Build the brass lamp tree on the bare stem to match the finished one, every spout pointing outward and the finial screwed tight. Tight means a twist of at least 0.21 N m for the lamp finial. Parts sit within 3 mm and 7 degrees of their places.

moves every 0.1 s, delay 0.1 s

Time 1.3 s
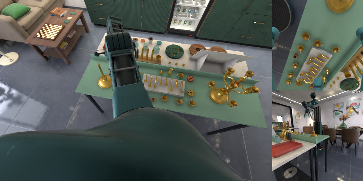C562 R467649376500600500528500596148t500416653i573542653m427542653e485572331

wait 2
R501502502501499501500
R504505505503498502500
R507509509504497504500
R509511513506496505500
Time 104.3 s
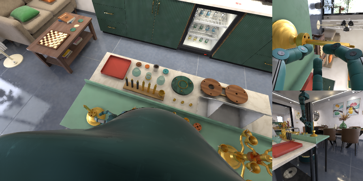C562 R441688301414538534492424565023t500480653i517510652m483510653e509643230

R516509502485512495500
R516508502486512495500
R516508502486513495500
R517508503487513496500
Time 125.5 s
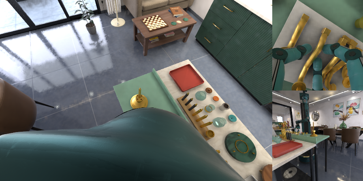C562 R564721258535593514541499409023t500478652i517510652m483510653e492644252

hold
hold
hold
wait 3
Rt500510500i499499500m501499500
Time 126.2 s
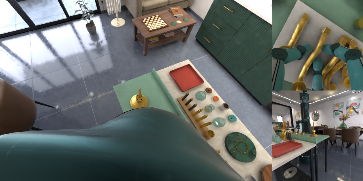C562 R564721258536592516541499409023t500478652i517510652m483510653e492644252

hold
Rt500507500
Rt500508499i498499500
Rt500511497i497498499m502499499
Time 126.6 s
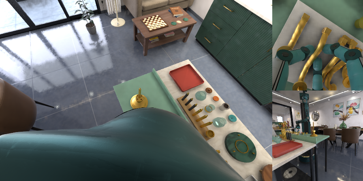C562 R564721258536592516541499409019t500484654i517510653m484509653e492644252

Rt500513495i496498499m503498499
Rt500514493i495497498m504497499
Rt500515490i494496497m505497498
Rt500516488i493496496m506496497
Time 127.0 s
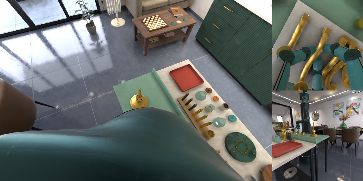C562 R564721258536592516541499409018t500486654i517510653m484509653e492644252

hold
hold
hold
hold
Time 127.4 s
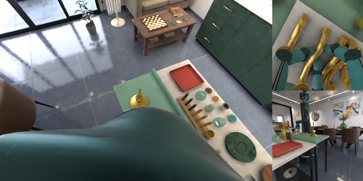C562 R564722258536592515541499409017t500486652i516509652m484509653e492644252

hold
R498499500
R498498500
hold
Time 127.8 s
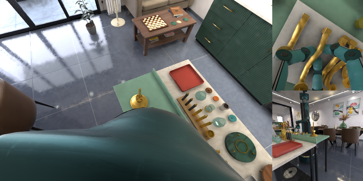C562 R563721258536592515541499409017t500486651i516509652m484509653e491644252

hold
hold
R500498500
R500497500
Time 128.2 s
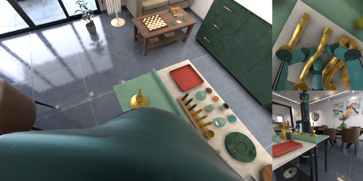C562 R563721258536592515541499409016t500487651i516509652m484509653e491644252

R500496500
R499497500
hold
hold
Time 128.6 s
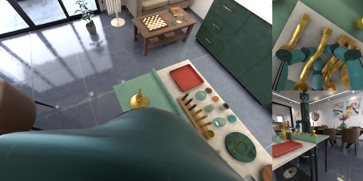C562 R563720258536592516541499409016t500487651i516509652m484509653e491644252

R500499500
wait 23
R500497500
R500494500
R500491500
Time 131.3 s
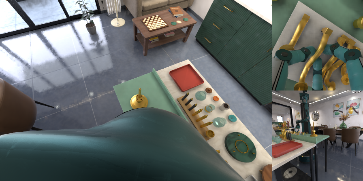C562 R563719258536592516541499409016t500487651i516509652m484509653e491644252

R500488501
R501485501500499500500
R501483501499498501500
R501484502498497501500
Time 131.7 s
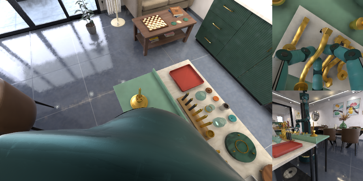C562 R563714258536592516542499409016t500487651i516509652m484509653e489644253

R501486502498496501500
R501489502499497501500
R503492501499498501500
hold
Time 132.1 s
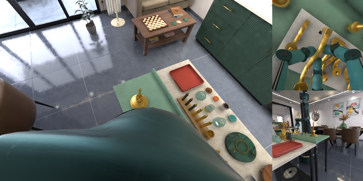C562 R564709259534593515546498411016t500487651i516509652m484509653e489644252

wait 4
R500500500
hold
hold
hold
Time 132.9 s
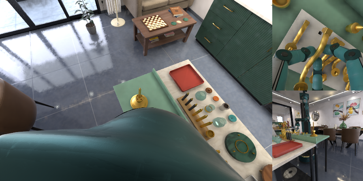C562 R564709259533593515547497412016t500487651i516509652m484509653e490644252

R498498503499498501500
R497496507498496502500
R496495510498495502500
R495494512498494502500
R493493515497493502500
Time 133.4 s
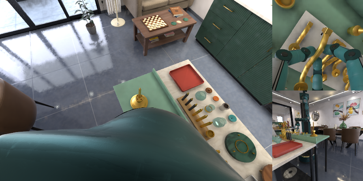C562 R563708261531594514551496414016t500487651i516509652m484509653e490644251

R493492518497492503500
R491491520497492503500
R490490520496491502500
R489490521496491502500
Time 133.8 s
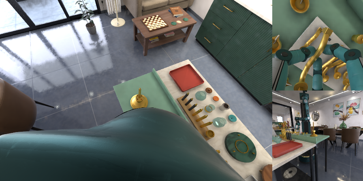C562 R560705268526596513560495420016t500487651i515509652m484509653e490644249

R489490522496491502500
R487489523496490501500
R485489523496490501500
R483490523497491501500
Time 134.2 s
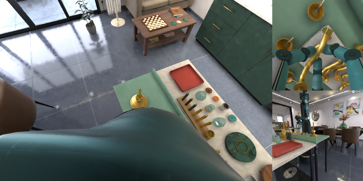C562 R555700277523597510570491429016t500487651i515509652m484509653e490644246

R483490524497492501500
R482490523497492500500
R482490522497492500500
R481490520498492500500
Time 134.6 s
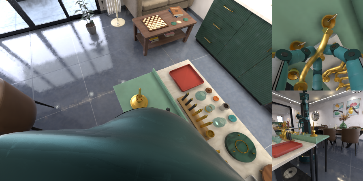C562 R547696288521597507579487440016t500487651i515509652m484509653e492644242

R480490520498493499500
R479491520499493499500
R478491519499494500500
R478491518499495500500
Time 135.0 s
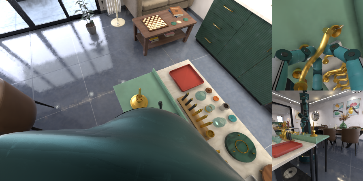C562 R540693295522597506584484448016t500487651i515509652m484509653e493644240

R477491518500495499500
R476492518500496499500
R476492517500496500500
R476492516
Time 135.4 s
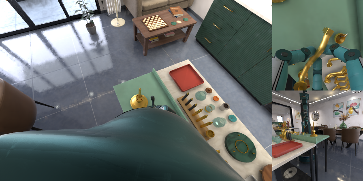C562 R530689303523597506587482454016t500487651i515509652m484509653e496644238

R477493516501498501500
R476494516502498501500
R475494516
R473495515501500501500
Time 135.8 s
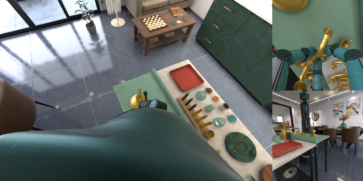C562 R521687310522597508588483457015t500487651i515509652m484509653e499644238

R473496515502501501500
R474496515502502501500
R475496514502503502500
R475496515502505502500
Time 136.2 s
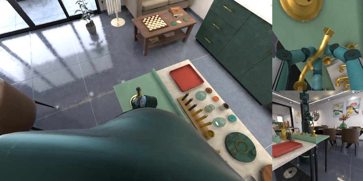C562 R510685316522597509588484455015t500488651i515508652m484509653e501645240

R475498516502506502500
R476499518503507503500
R478501517503509503500t500486510i504503502m495503502
R483503516503510502500t500484511m494504503
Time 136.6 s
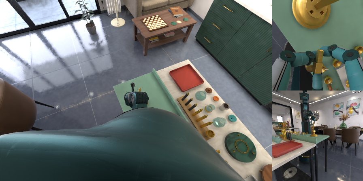C562 R499684323520597510584488448002t500500644i511507650m488507651e503645244

R487505515502510501500t500489507m496502502
R491506514502510501500t500499500
R493507513502510501500m501499499
R496509511502510500500
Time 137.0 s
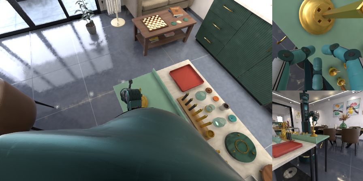C562 R493686329520597510576491436017t500486653i515509652m483510653e503645248

R499510509502509499500
R500510507502508499500
R501511504502507499500
R501513502501505499500
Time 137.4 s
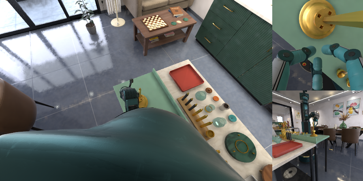C562 R492690333522597510567492426015t500488653i515509652m484509652e503645250

R500514500
R499513500500501500500
R499510499
R500506499
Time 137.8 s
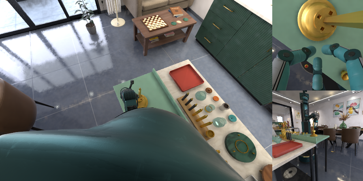C562 R493695334523597509563492423015t500487653i515509652m484509652e503645250

R500502499
R500500500
hold
hold
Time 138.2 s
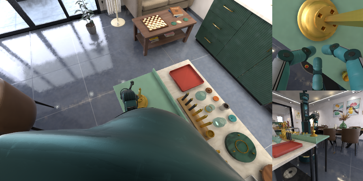C562 R492697333523597509563492423015t500487653i515509652m484509652e503645250

hold
hold
Rt500489500i495497501m505497500
hold
hold
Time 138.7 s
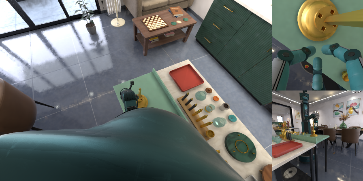C562 R492697333523597509563492423016t500485653i515508652m485509653e503645250

hold
hold
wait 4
R497496497
R494492494
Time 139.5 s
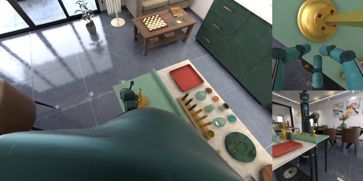C562 R492697333523597509563492423015t500477653i510506653m489506652e503645250

R493490492499498501500
R494489491498497503500
R496488488497494505500
R501487484496492506500
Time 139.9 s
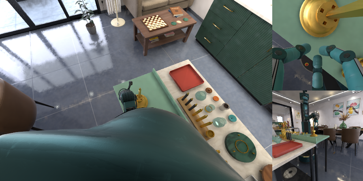C562 R490693331521597509565493424015t500477653i510506653m489506652e503645248

R514485479495491505500
R527485474494491504500
R538488471494494503500
R544493469494498502500
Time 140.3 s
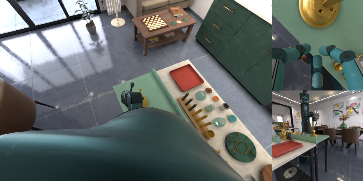C562 R495687322513599505574493433015t500477653i510506653m489506652e503645243

R547496469495501500500
R548499469496504499500
R548501470496506498500
R548502469496508498500
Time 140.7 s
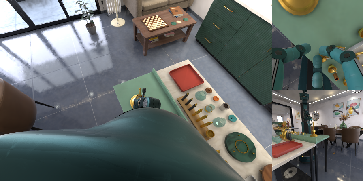C562 R513685309511599499574491434015t500477653i510506653m489506652e499644238

R547502468497509498500
R546503467497511498500
R545503465498512497500
R544504462498512497500
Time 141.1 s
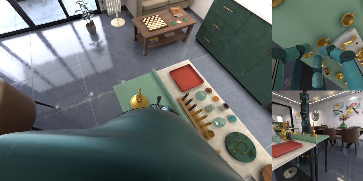C562 R532686296512599494565488425015t500477653i510506653m489506652e494644239

R540506460498513497500
R538508459498513496500
R537508457499513496500
R537508456499512495500
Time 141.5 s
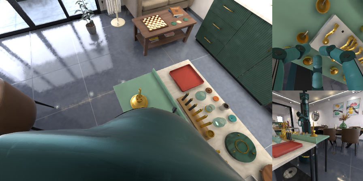C562 R549688280514599491551485415015t500477653i510506653m489506652e492644243

R535508454499512495500
R532508453499511495500
R530509452499510495500
R529510452499508495500
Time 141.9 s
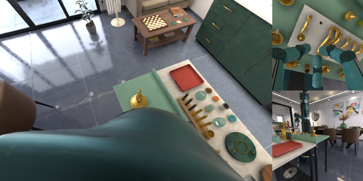C562 R563691262518598489536483408015t500477653i510506653m489506652e494644248

R528511451500507495500
R526512450500505495500
R524514449500504495500
R521516448500502495500
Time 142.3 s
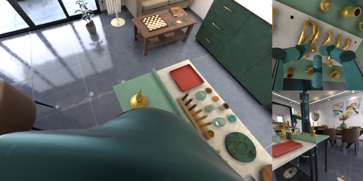C562 R574695242523597489526483405015t500477653i510506653m489506652e502645249

R518519449502498496500
R514522453503495497500
R510524464505493497500
R506525474507492498500
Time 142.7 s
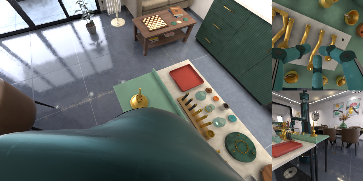C562 R582703222529595493527485405015t500477653i510506653m489506652e512644243

R501521486507492499500
R499517494505494499500
R498515499502497500500
R499513499
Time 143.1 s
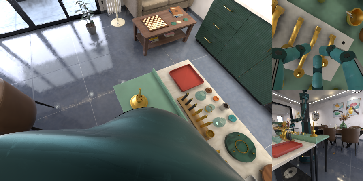C562 R583712216532595505536493407015t500477653i510506653m489506652e519642236

R499508500
R500503500500500500500
R500500500
hold
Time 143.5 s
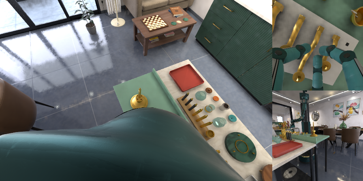C562 R583715215531595506537493407015t500477653i510506653m489506652e521642235

hold
hold
R501503501
R501506501
R502508501
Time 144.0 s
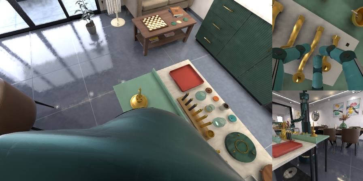C562 R583716215531595506537493407015t500477653i510506653m489506652e521642234

R501510501
R501511501
R499510501
R499508501
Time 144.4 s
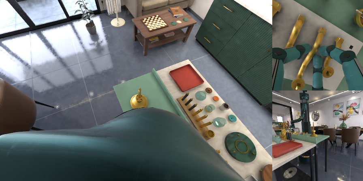C562 R583720216531595506537493407015t500477653i510506653m489506652e522641234

R499506500
R500503500
hold
hold
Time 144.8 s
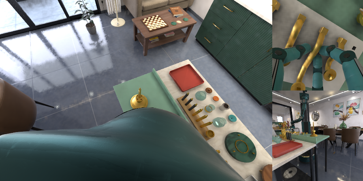C562 R583722216532595506537493407015t500477653i510506653m489506652e523641233

hold
hold
hold
Rt500513500
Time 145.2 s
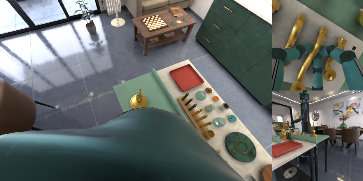C562 R583722216531595506537493407015t500477653i510506653m489506652e523641233

hold
Rt500514499
Rt500516498i500500499m501499500
Rt500518496i499499498m502499500
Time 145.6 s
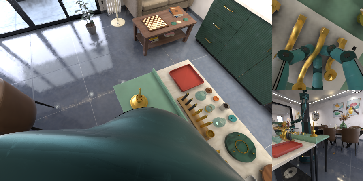C562 R583722216531595506537493407011t500484655i511506653m489507653e523641233

Rt500522491i498499497m503498499
Rt500526485i496498497m505497498
Rt500516488i496498498m506496497
Rt500501496i498499500m503498498
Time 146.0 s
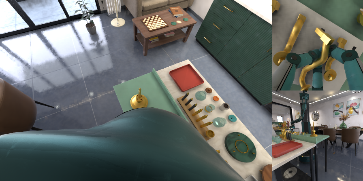C562 R583722216531595506537493407002t500501650i512507652m488507653e523641233

Rt500493502i498499501m502499499
Rt500492503m501499499
Rt500493503i499499500
Rt500493503
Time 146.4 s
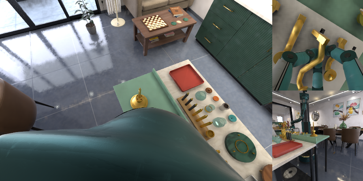C562 R583722216531595506537493407004t500494651i511506653m489506653e523641233

Rt500490503i510506500
Rt500488501i508505499
Ri510506500
Rt500498497i512507501
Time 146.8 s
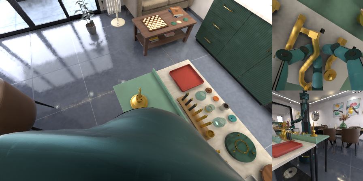C562 R583722216531595506537493407017t500481654i518510652m489506652e523641233

Rt500508496i513508501
Rt500509498i510506501
Rt500510500
Rt500512500
